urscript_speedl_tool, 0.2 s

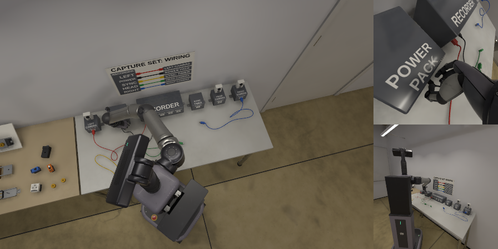R -406 1469 576, -34 94 1, 93 34 13, 12, tips 14 22 90, 14 57 92, 6 36 62, -8 34 55. Base. Camera 1514, 1 93 38, 100 -1 0

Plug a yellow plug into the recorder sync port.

speedl(in_tool([-0.073, 0.002, -0.113, -0.15, 0.00, 0.00]), a=5)
rq_move(217)
set_thumb([0.000, 0.000, 0.000])
set_index([0.000, 0.000, 0.000])
set_middle([0.000, 0.000, 0.000])
set_ring([0.000, 0.000, 0.000])
set_base([0.000, 0.000, 0.00])
